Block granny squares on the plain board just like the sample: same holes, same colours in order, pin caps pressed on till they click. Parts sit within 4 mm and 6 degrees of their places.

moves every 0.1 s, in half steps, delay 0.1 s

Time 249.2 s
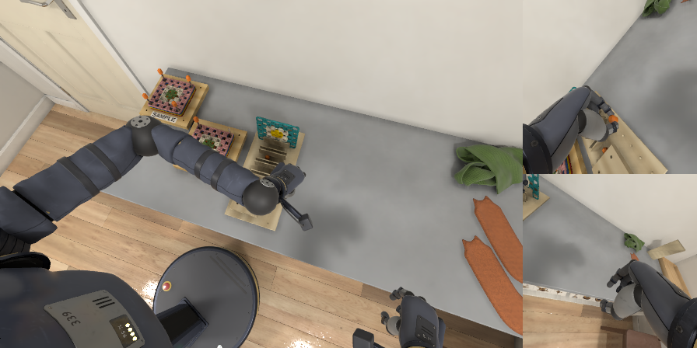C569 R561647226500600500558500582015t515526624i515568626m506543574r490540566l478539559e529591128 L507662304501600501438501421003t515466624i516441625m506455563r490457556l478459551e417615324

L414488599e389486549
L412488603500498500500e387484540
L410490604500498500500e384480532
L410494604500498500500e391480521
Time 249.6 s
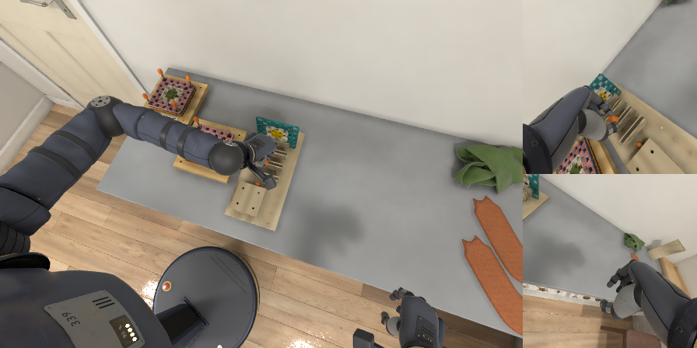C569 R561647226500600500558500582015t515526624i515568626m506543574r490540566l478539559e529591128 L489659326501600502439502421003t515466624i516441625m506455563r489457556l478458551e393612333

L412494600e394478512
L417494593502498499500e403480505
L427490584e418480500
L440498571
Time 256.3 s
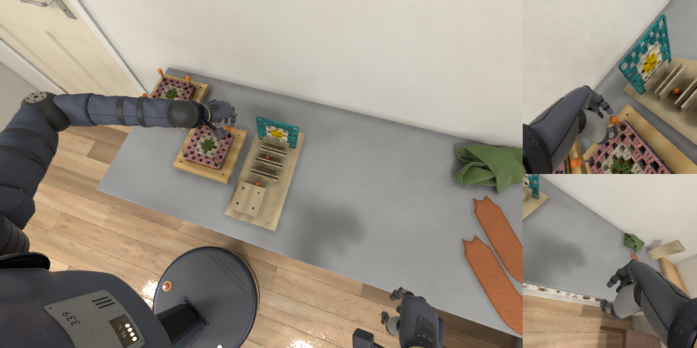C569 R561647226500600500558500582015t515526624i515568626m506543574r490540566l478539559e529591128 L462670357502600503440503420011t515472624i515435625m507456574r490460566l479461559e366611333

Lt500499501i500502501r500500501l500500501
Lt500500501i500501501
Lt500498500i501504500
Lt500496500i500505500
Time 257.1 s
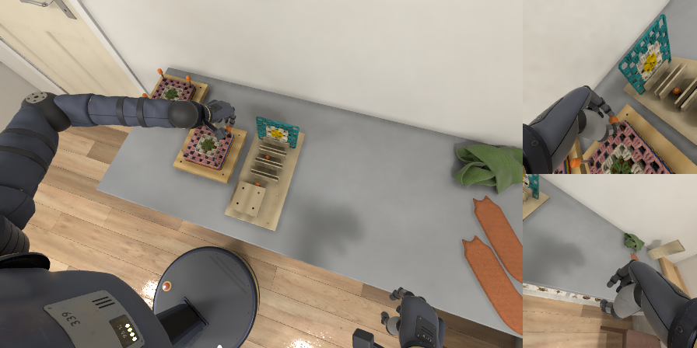C569 R561647226500600500558500582015t515526624i515568626m506543574r490540566l478539559e529591128 L462671357502600503440503420004t515468624i516442625m507457574r490460566l479461560e366611333

L497508500t502483494m500500497r500500497
L499508498i502515495m500500497r500500497l501499497
Li502515494m500500497r500500497
L500508500t501486496i502516494m500500497r500500497l500500498
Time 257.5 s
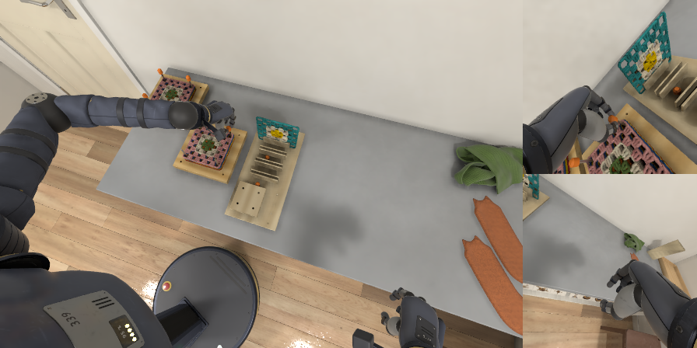C569 R561647226500600500558500582015t515526624i515568626m506543574r490540566l478539559e529591128 L461672357502600503440504420002t515466623i516442625m507456570r490460562l479460556e365611333

Lm500500497r500500497l500500498
hold
Lt502485495m500500497r500499497l500499498
L497506500t502488496i502511496
L497502500t501496499i501504499m499500500r500500501l501500500
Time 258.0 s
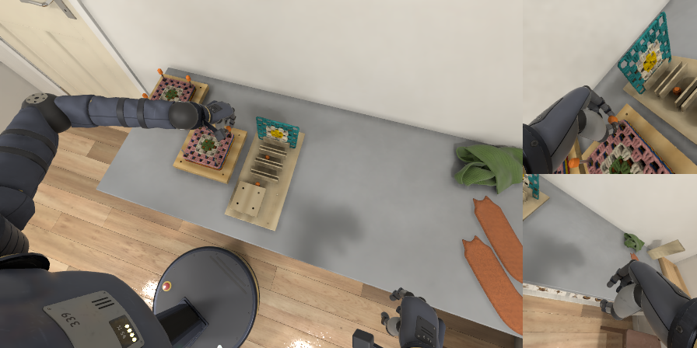C569 R561647226500600500558500582015t515526624i515568626m506543574r490540566l478539559e529591128 L461672357502600503440504420002t515467624i516443625m507456566r490459558l478460553e365611332

L498500501t500501500i500499500m500500502l500501501
L501496502t500502500i500498500
Lt500503500i499497500
L500496500t500504500i499496500
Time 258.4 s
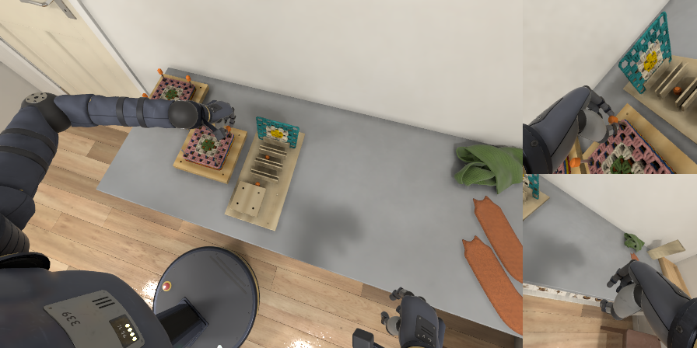C569 R561647226500600500558500582015t515526624i515568626m506543574r490540566l478539559e529592128 L461671357502600502440503420006t515469624i516440625m507456568r490460560l478460554e365611333

Lt500507500i499492500m500500502r500500502l500500502
Lt500504500r500500504l501500504
hold
Lt500499500i500499500m499500505r500500505l501500504
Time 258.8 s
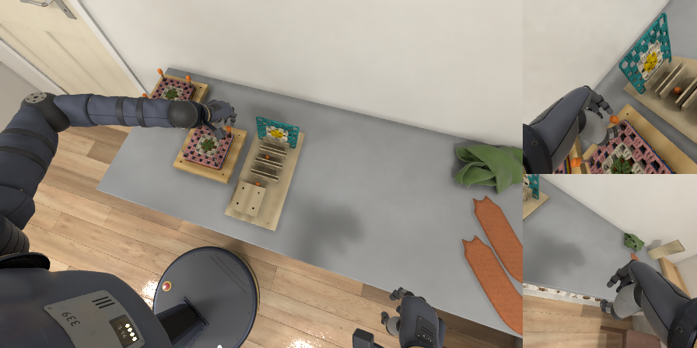C569 R561647226500600500558500582015t515526624i515568626m506543574r490540566l478539559e529591128 L461671357502600502440503420015t515475624i515433625m507456569r490460562l479461556e365611333

L502500499t501494499i501506499m499500504r500500502l500500502
Lt500497500i500503500m499500504r500500502l500500502
Lt500496499i500504499m500500501
Lt501491498i501508498m500500498r500499498l500500498
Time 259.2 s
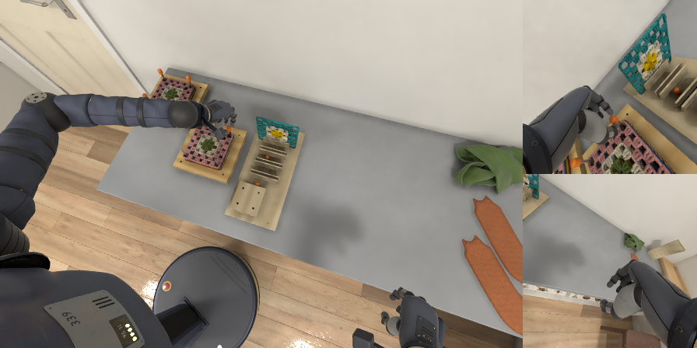C569 R561647226500600500558500582015t515526624i515568626m506543574r490540566l478539559e529591128 L462671357502600503440503420010t515471624i516436625m506456574r490460566l479461559e365611333

Lt500501500i500501500m500500501r499500500l500501500
Lt500496499i500505499m500500499r500500499l500500499
Lt500491498i501510497m500500497r500500497l500500498
Lt501487497i502513496m500500497r500500497l501499497
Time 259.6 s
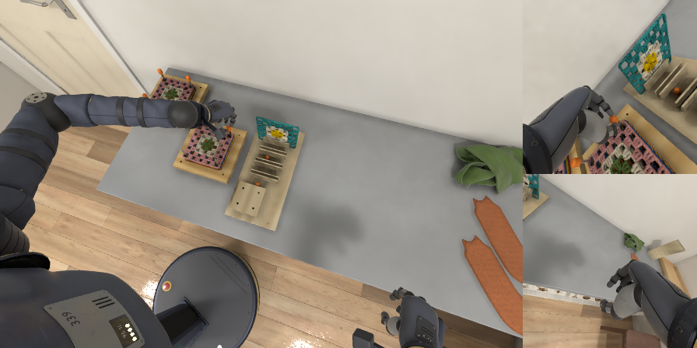C569 R561647226500600500558500582015t515526624i515568626m506543574r490540566l478539559e529591128 L462671357502600503440503420004t515467623i516440624m506456572r490460564l479461558e365611333

Lt501487497i502512496m500500497r500500497
Lt502487496i502513496m500500497r500500497l501499498
Ll500500498
Lm500500497r500500497l500500498
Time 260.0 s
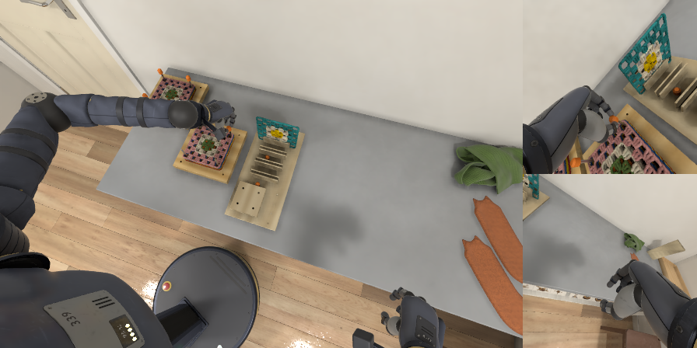C569 R561647226500600500558500582015t515526624i515568626m506543574r490540566l478539559e529591128 L462671357502600502440503420003t515466623i516441624m506456569r490460561l479460555e365611333

L500502500t501487496m500500497r500499497l500500498
L500504500
L500506500m500500497r500499498l500499498
L500508500
L500510500
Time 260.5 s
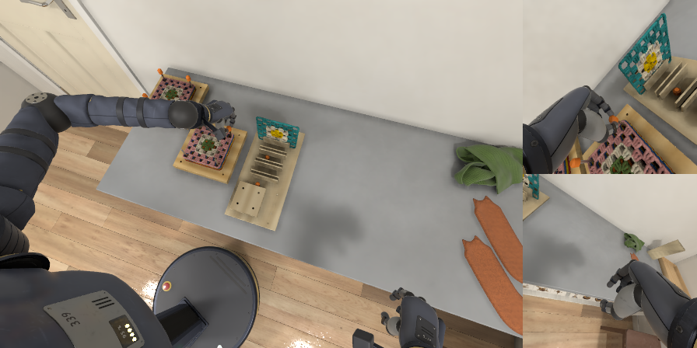C569 R561647226500600500558500582015t515526624i515568626m506543574r490540566l478539559e529591128 L462671357502600503440503420003t515466623i516441624m506456565r490459557l479459552e365611333

Lt502487496m500499498r499499499l500499499
L499510498
hold
hold
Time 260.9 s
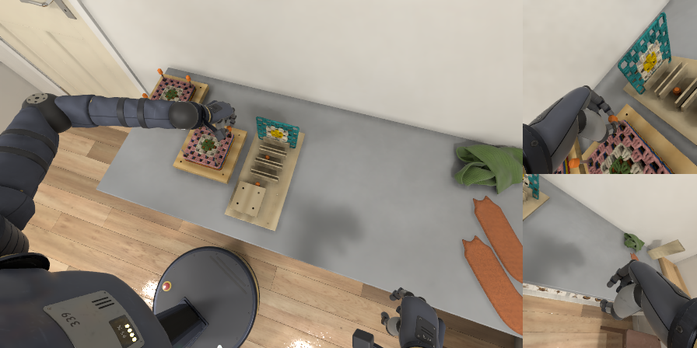C569 R561647226500600500558500582015t515526624i515568626m506543574r490540566l478539559e529591128 L462672357502600503440504420003t515466623i516441624m506455563r490458556l478458551e366611332

hold
L498504501
L498500501t502490497i502510497r500499500
L499498498t500497499i500504499
L499496498t500501500i500499500r500501500
L500496500t500502500i500498500r500501500
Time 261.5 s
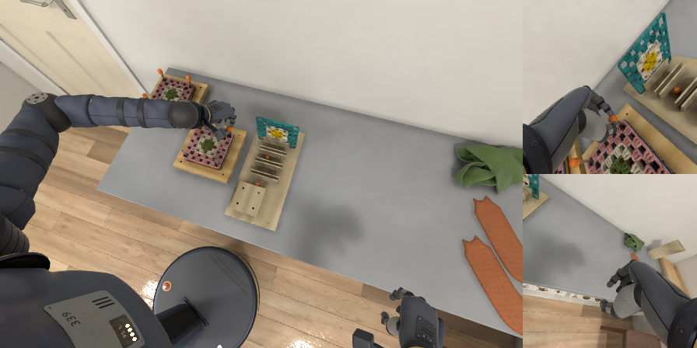C569 R561647226500600500558500582015t515526624i515568626m506543574r490540566l478539559e529592128 L462671357502600502440503420004t515467623i516440625m506455562r490457556l478458551e365611333

Lt500503500i500497500
Lt500504500i500496500
Lt500503500
Lt500503500i500496500m500500502r500501502l500500502
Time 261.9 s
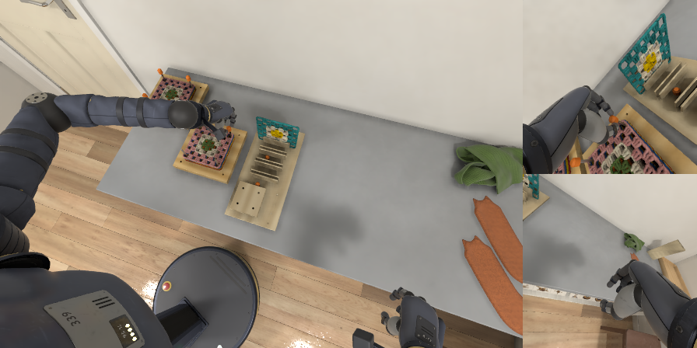C569 R561647226500600500558500582015t515526624i515568626m506543574r490540566l478539559e529591128 L462671357502600502440503420008t515470623i516437625m506455562r490459556l478458551e365611333

Lt500503501m500502507r500501506l500501503
L500488500t500505501i499495501m500502508l501503504
L502464499500502500500m500501508l501502505
L506456492501516502500m500501504r500500502l500500503
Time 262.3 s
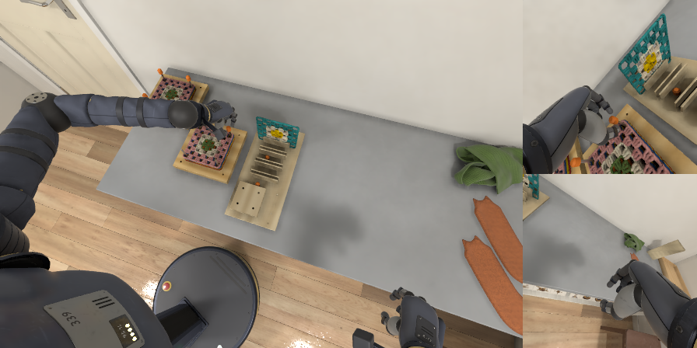C569 R561647226500600500558500582015t515526624i515568626m506543574r490540566l478539559e529591128 L462669357502600502440503420015t515475624i515432625m506457569r490460562l478460555e365610333

L516468478503538503500m500500502r500500502l500500503e494474505
L523486469503554503500m500500502r500500502
L526494466503558503500r500500502
L529500467503560503500m500499502r500500502l501500501
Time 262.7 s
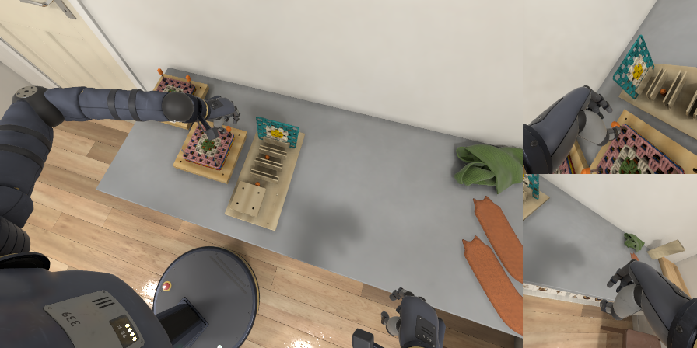C569 R561647226500600500558500582015t515526624i515568626m506543574r490540566l478539559e529592128 L465663353501600504423503437017t515476624i515430626m507458572r490460564l478461558e365606334

L534502465503560500500
L541504465503560500500
L552508465503560503500l500500501
L565510468503560503500
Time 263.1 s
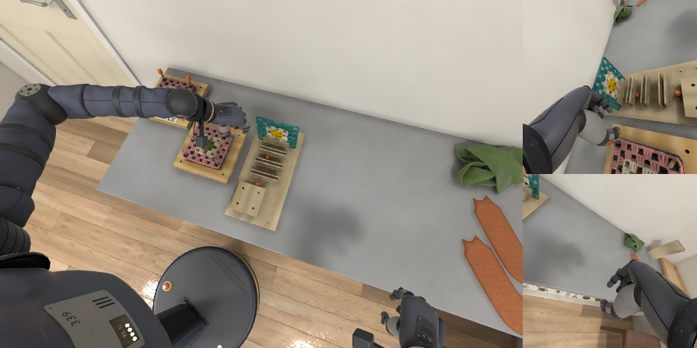C569 R561647226500600500558500582015t515526624i515568626m506543574r490540566l478539559e529592128 L473664345501600506402502482018t515476624i515430626m507457574r490460566l479461559e371606335

L574514470503560503500
L571522475504554502500
L560536480503542500500
L540548489501528502500
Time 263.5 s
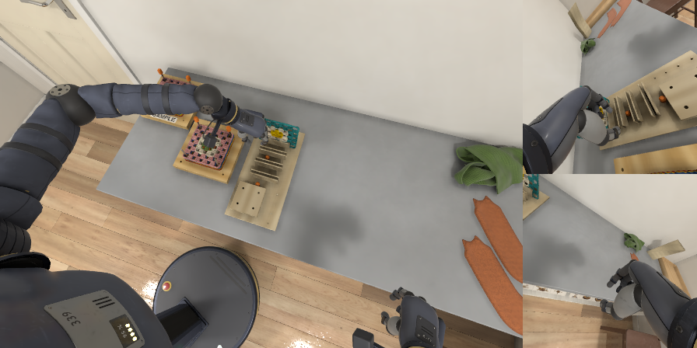C569 R561647226500600500558500582015t515526624i515568626m506543574r490540566l478539559e529592128 L487667339502600507402500519018t515476624i515430626m507457574r490460566l479461560e384608335

L523552499e539520490
L512546505502504499500
L507534505
L501522502
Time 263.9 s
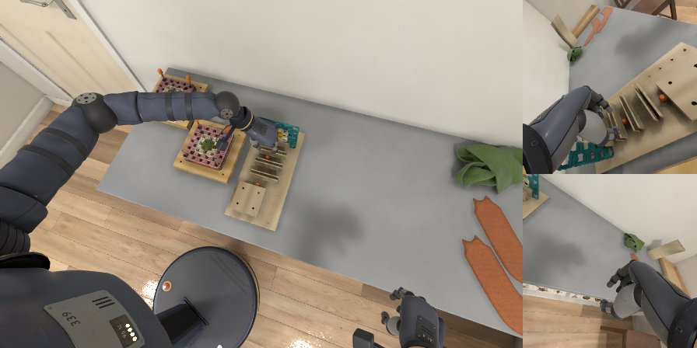C569 R561647226500600500558500582015t515526624i515568626m506543574r490540566l478539559e529591128 L493677338502600507405500531018t515476624i515430626m507457574r490460566l479461560e393613332

L501508502
hold
hold
hold
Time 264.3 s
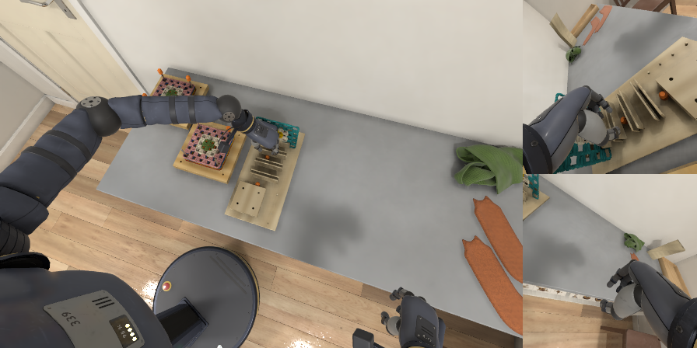C569 R561647226500600500558500582015t515526624i515568626m506543574r490540566l478539559e529591128 L494680338502600508405500531018t515476624i515430626m507457574r490460566l479461560e394615332

L499518498493500504500
L499536496485500505500
L500542494489500502500
L503536497496500501500
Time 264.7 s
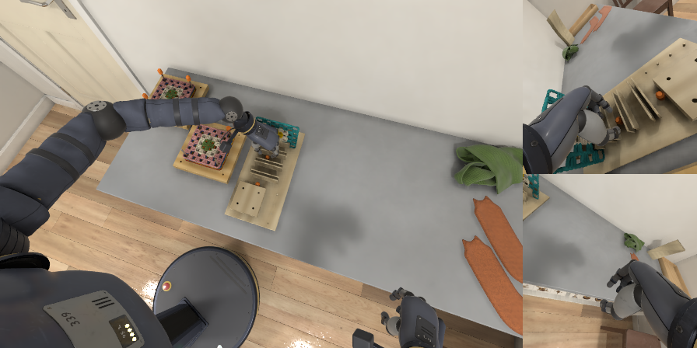C569 R561647226500600500558500582015t515526624i515568626m506543574r490540566l478539559e529591128 L493686337500600501405500531018t515476624i515430626m507457574r490460566l479461560e397619330

L502528499498500501500
L499520498
L497512500
hold
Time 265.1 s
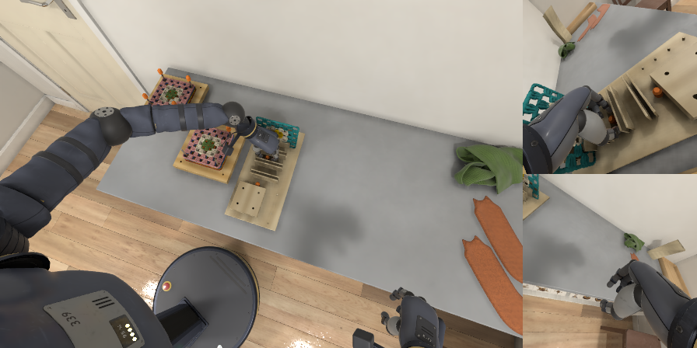C569 R561647226500600500558500582015t515526624i515568626m506543574r490540566l478539559e529591128 L493691337500600500405500532018t515476624i515430626m507457574r490460566l479461560e398621328

hold
hold
L501498502
L503498503
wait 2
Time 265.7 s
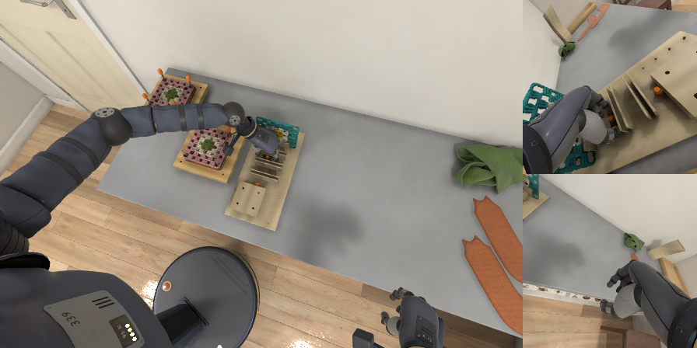C569 R561647226500600500558500582015t515526624i515568626m506543574r490540566l478539559e529591128 L494691338500600500405500531018t515476624i515430626m507457574r490460566l479461560e398621328

hold
Lt500495500i500507500
hold
Lt500495500i500507500
Lt500496500i501507500
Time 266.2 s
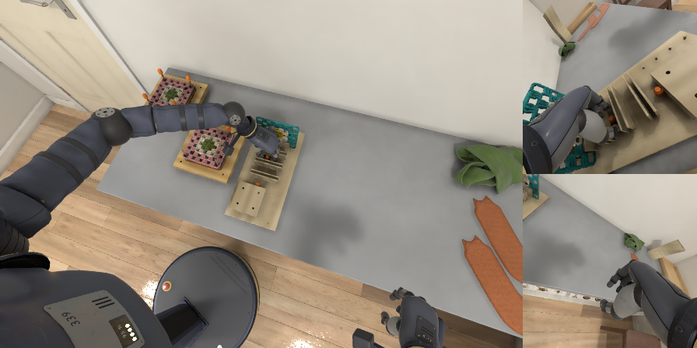C569 R561647226500600500558500582015t515526624i515568626m506543574r490540566l478539559e529591128 L494690337500600500405500531011t515472624i515436626m507457574r490460566l479461560e398621328

Lt500496500i501507500
Lt500496500i501507500
Lt500496500i501507500
Lt500497499i501505498
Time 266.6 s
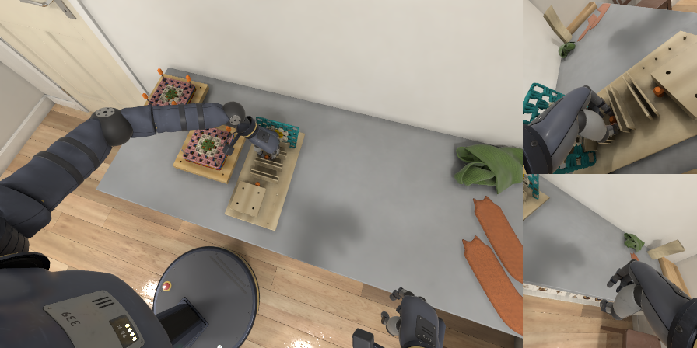C569 R561647226500600500558500582015t515526624i515568626m506543574r490540566l478539559e529591128 L494690337500600500405500531005t515469625i516441627m507457574r490460566l479461560e398621328

Lt501493498i502509496m500500498r500500498l500500498
Lt501488496i502512494m500500497r500500497l501500497
Li501511496m500500497
Lt501487496m500500497r500500497l501499497
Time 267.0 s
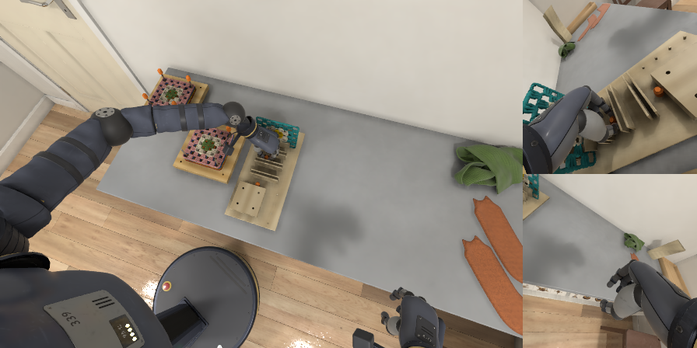C569 R561647226500600500558500582015t515526624i515568626m506543574r490540566l478539559e529591128 L494691337500600500405500531004t515469624i516444625m507457572r490460564l479461558e398621328

Lm500500497r500500497
Lt502488497i502512496m500500497l500500498
Lt502489497m500500497r500500497l500500498
L499482498
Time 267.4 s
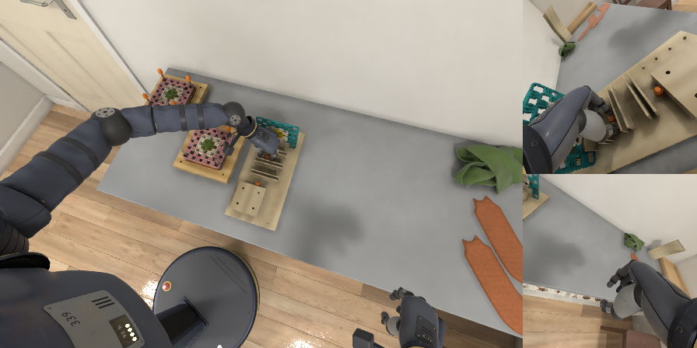C569 R561647226500600500558500582015t515526624i515568626m506543574r490540566l478539559e529591128 L494691337500600500405500531003t515468624i516443626m507456569r490460561l479460555e398621328

L499452498m500500497r500499497l500499498
L497416500500498500500e479452521
L492384499500494500500m500500497r500499498l500499498
L466386500500482500500
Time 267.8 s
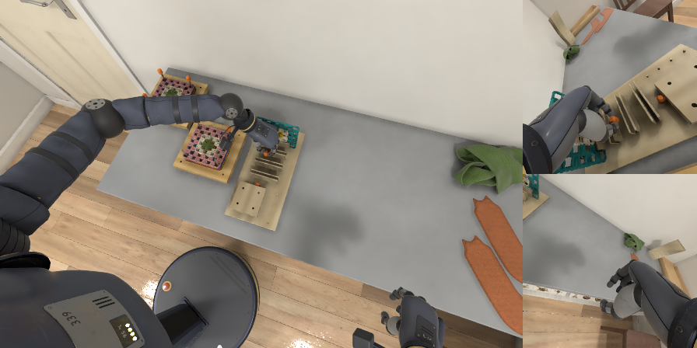C569 R561647226500600500558500582015t515526624i515568626m506543574r490540566l478539559e529591128 L493678337500600500405500530003t515468624i516443626m507456566r490459558l478459553e396616331

L425418502500460500500
L394454502499444498500m500499498r500499499l500499499
L384474503500438497500
L379486501499436498500
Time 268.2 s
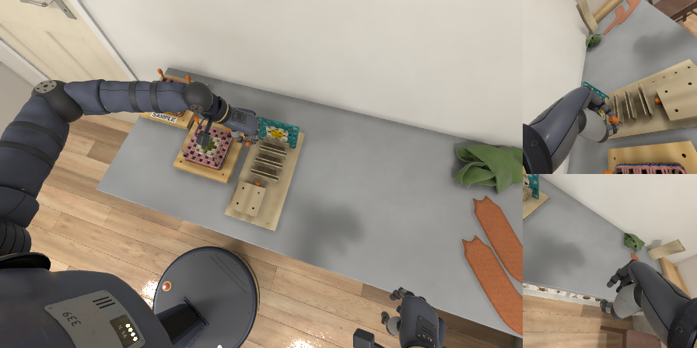C569 R560647226500600500558500582015t515526624i515568626m506543574r490540566l478539559e529592128 L473662338501600501400501494004t515468624i516443626m507455563r490458556l478458551e370604335

L379488501499434498500r499499499
L378488500499434498500
L380486499500434500500
L385488499500436500500
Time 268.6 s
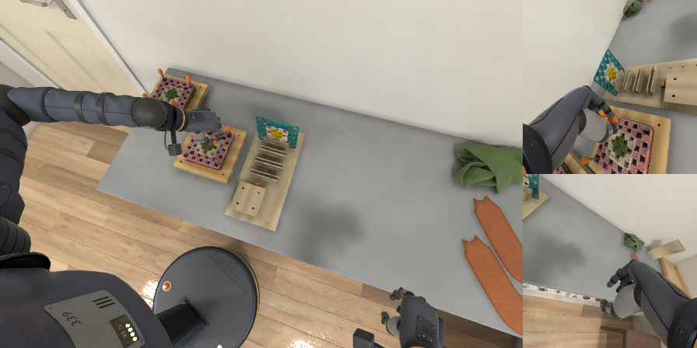C569 R561647226500600500558500582015t515526624i515568626m506543574r490540566l478539559e529592128 L450659339502600502412503453004t515468624i516443626m507455563r490457556l478458551e350601330

L391490502500440500500
L405500503500452500500
L425514502498468501500
L449522499498482501500
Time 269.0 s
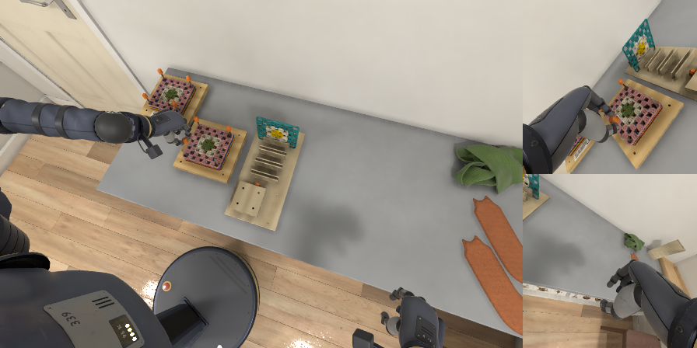C569 R561647226500600500558500582015t515526624i515568626m506543574r490540566l478539559e529592128 L429658339503600503437504423004t515468624i516443626m507455563r490457556l478458551e333597322

L470522499
L486518502
hold
L500502500
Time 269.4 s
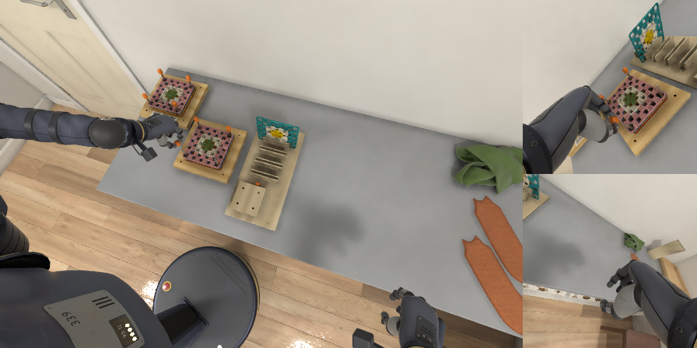C569 R561647226500600500558500582015t515526624i515568626m506543574r490540566l478539559e529592128 L423662339502600503441504420004t515468624i516443626m507455563r490457556l478458551e328595318

hold
hold
L500512497
L500524494
L500526494
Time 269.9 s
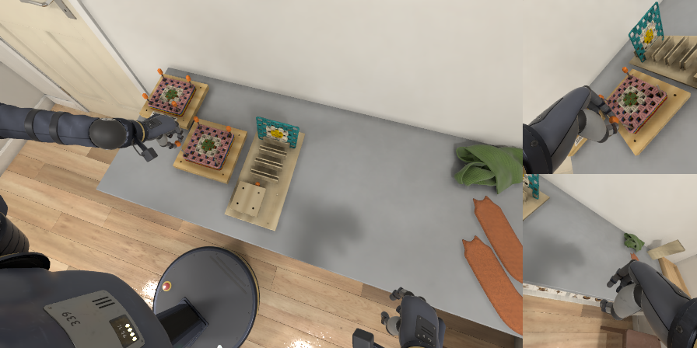C569 R561647226500600500558500582015t515526624i515568626m506543574r490540566l478539559e529592128 L423663339502600503441503420004t515468624i516443626m507455563r490457556l478458551e328595318

L500518494
L499510496
L500504497t503488497
hold
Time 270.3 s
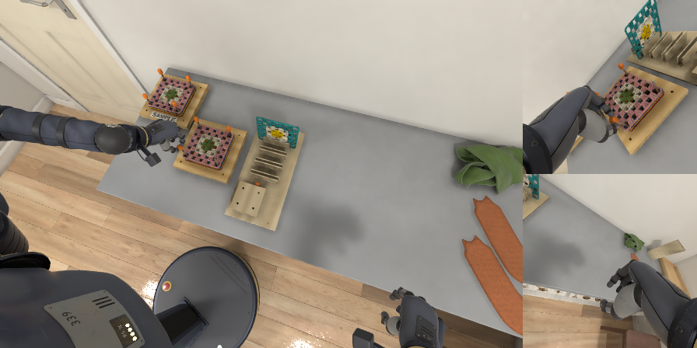C569 R561647226500600500558500582015t515526624i515568626m506543574r490540566l478539559e529592128 L423667338502600503441503420004t515468624i516443626m507455563r490457556l478458551e329597319

hold
hold
L501502502
L501506502
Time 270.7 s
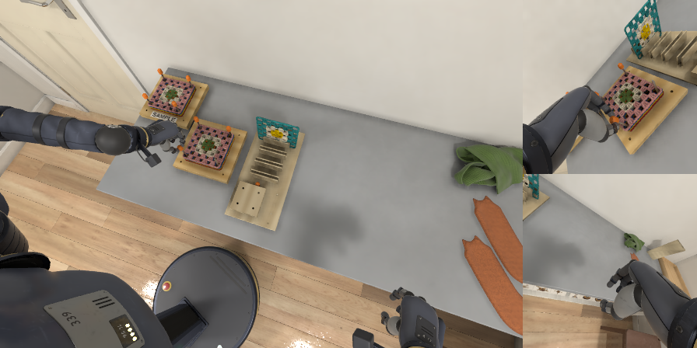C569 R561647226500600500558500582015t515526624i515568626m506543574r490540566l478539559e529592128 L423667338502600503441503420004t516468624i516443626m507455563r490457556l478458551e329597319

L500508500
L500508500
L500510500
L499510498
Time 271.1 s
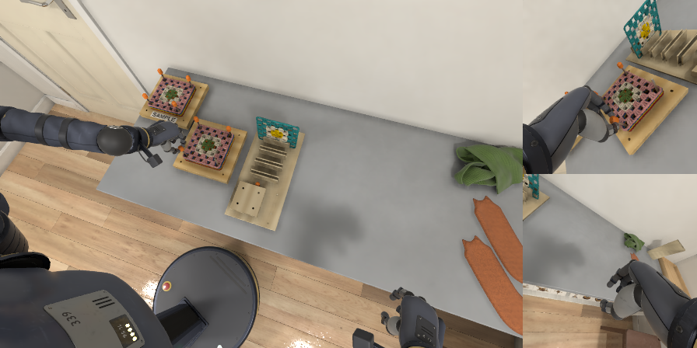C569 R561647226500600500558500582015t515526624i515568626m506543574r490540566l478539559e529592128 L423668338502600503441503420004t516468624i516443626m507455563r490457556l478458551e330597319

L499506498
L500502500
hold
hold
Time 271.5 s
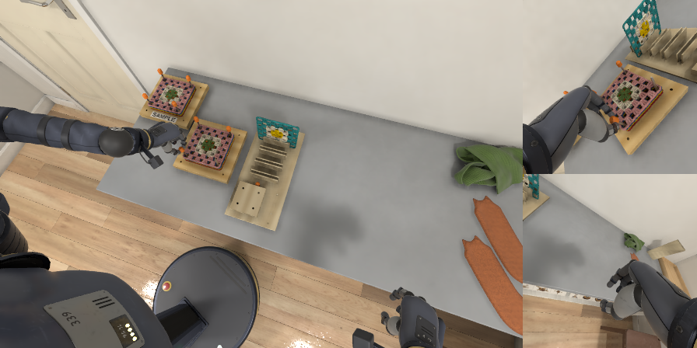C569 R561647226500600500558500582015t515526624i515568626m506543574r490540566l478539559e529592128 L423670338502600503441503420004t516468624i516443626m507455563r490457556l478458551e330598319

Lt500491497i501509497
Lt500497499i500503499
L499502498t500501500i500499500
Lt501502500i500498500
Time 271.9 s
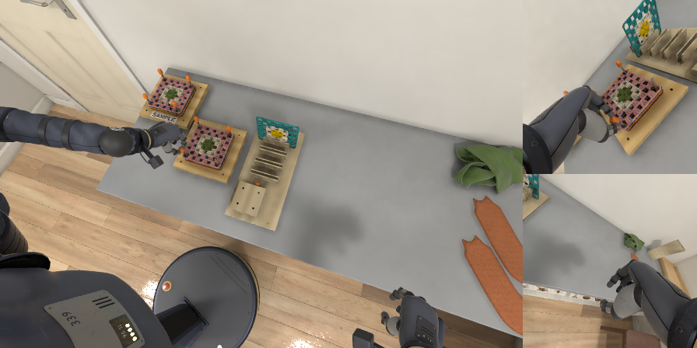C569 R561647226500600500558500582015t515526624i515568626m506543574r490540566l478539559e529592128 L423670338502600503441503420005t515469624i516443626m507455563r490457556l478458551e330598319

Lt501503500i500497500
Lt500504500i499496500
Lt499507500i499490500m500501505r500500503l501502503
Lt499504500m500501504r500501503l500501503
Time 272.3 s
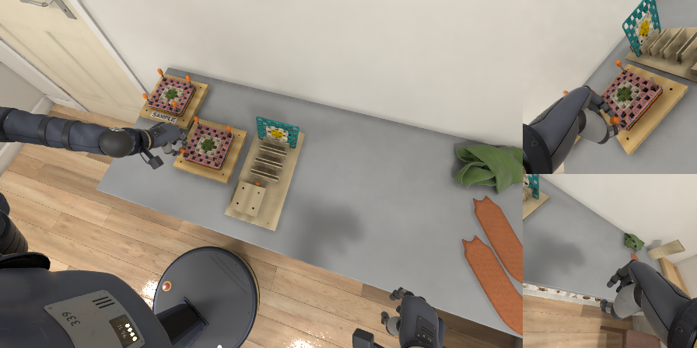C569 R561647226500600500558500582015t515526624i515568626m506543574r490540566l478539559e529592128 L423670338502600503441503420009t516472624i516440626m507455563r490457556l478458551e330598319

Lt500501500m499501508r500502507l500501504
Lt500499500i500498500r500501503l500501502
Ll501502504
Lm500500502r500500502l501501504
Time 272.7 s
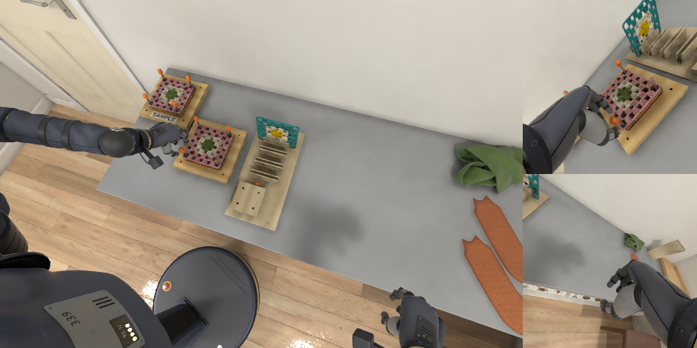C569 R561647226500600500558500582015t515526624i515568626m506543574r490540566l478539559e529592128 L423670338502600503441503420016t516475624i515431626m506457570r490459561l478459555e330598319

Lm500500502l501501504
Lm500500502
Lm500500502r500500502
Lm500499502r500500502
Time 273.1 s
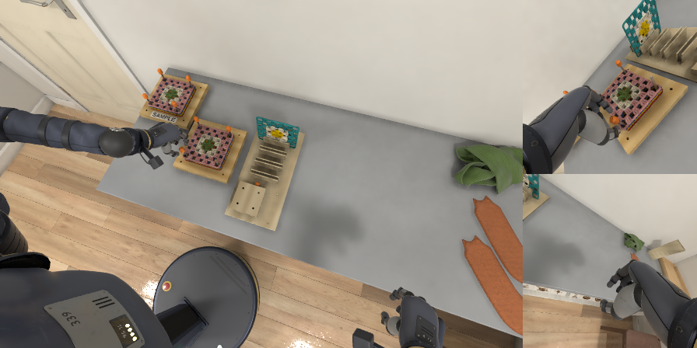C569 R561647226500600500558500582015t515526624i515568626m506543574r490540566l478539559e529592128 L423670338502600503441503420016t516475624i515431626m506457572r490459563l479461559e330598319

Lt500499500i500503499r500501502
L500502500t500494499i501508498m500499500r500500501l500500499
L500504500t499495500i500506500m500500501r500500501l500499500
hold
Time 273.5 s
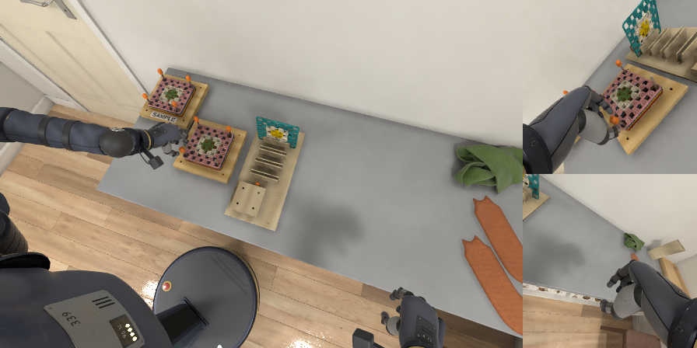C569 R561647226500600500558500582015t515526624i515568626m506543574r490540566l478539559e529592128 L423670338502600503441503420012t516472624i516435625m506456574r490460566l479461559e330598319

Lt500497501i500502501l500500501
Lt500497500i500505500
Lt500495500i500506500
Lt500495500i500506500
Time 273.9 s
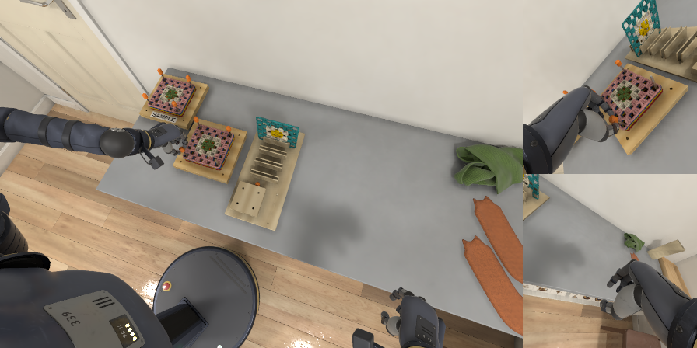C569 R561647226500600500558500582015t515526624i515568626m506543574r490540566l478539559e529592128 L423671338502600503441503420006t515469625i516439626m506457575r490460566l478461560e330598319

Lt500498499i500503499
Lt501491497i502509496m500500498r500500498l501500498
Lt502485495i503515494m500500497r500500497
Lt502482494i503516494l501499497
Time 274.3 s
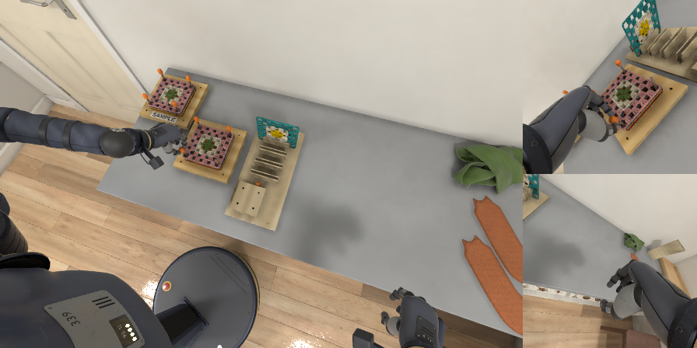C569 R561647226500600500558500582015t515526624i515568626m506543574r490540566l478539559e529592128 L423671338502600503441503420003t515467624i516442625m506456574r490460565l479461559e330598319

Lm500500497r500500497l501499497
Li502516494m500500497r500500497
Lm500500497l500500498
L502502499m500500497r500500497l500500498
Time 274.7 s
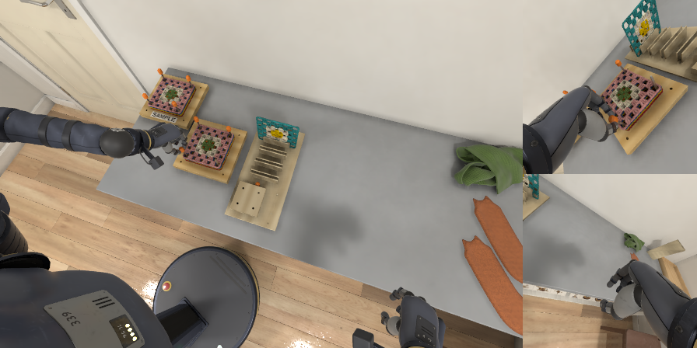C569 R561647226500600500558500582015t515526624i515568626m506543574r490540566l478539559e529592128 L423671338502600503441503420002t514466624i516442625m506456570r490460561l479460556e330598319

L502506499
L502508499t503484494m500500497r500499497l500499498
L502506499
L500508500m500500497r500499498l500499498
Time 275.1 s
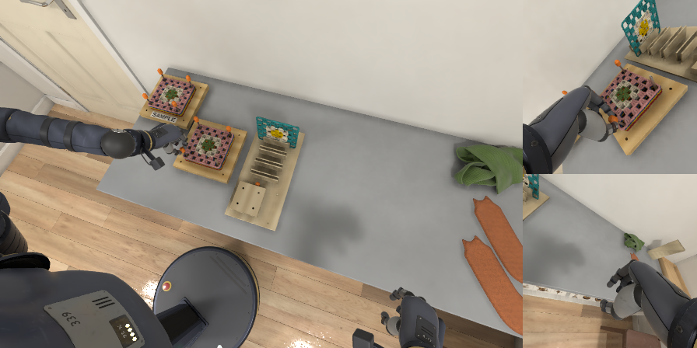C569 R561647226500600500558500582015t515526624i515568626m506543574r490540566l478539559e529592128 L423671338502600503441504420002t515466624i516442625m506456567r490459559l478460553e330598319

hold
L497506500t503484495m500500497r500499498l500499498
hold
hold
L499502498t502486496i502514495m500499499r500499499
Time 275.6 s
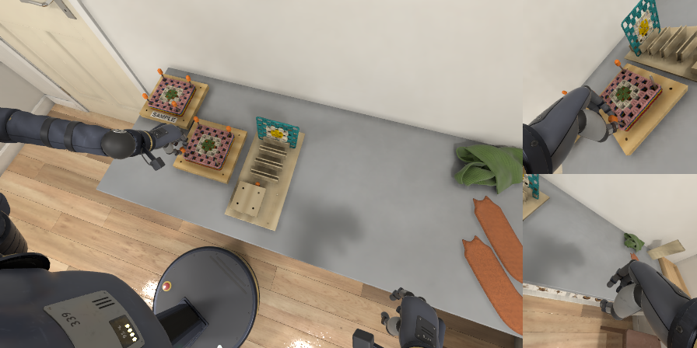C569 R561647226500600500558500582015t515526624i515568626m506543574r490540566l478539559e529592128 L423672338502600503441504420002t515466624i516442625m506456563r490458556l478458551e330599319

L499498498t501494498i501506498r500499500
L500496500t500501500i500499500m500500501r500500501
L500494500t500502500i500498500r500501501
Lt500502500i499497500
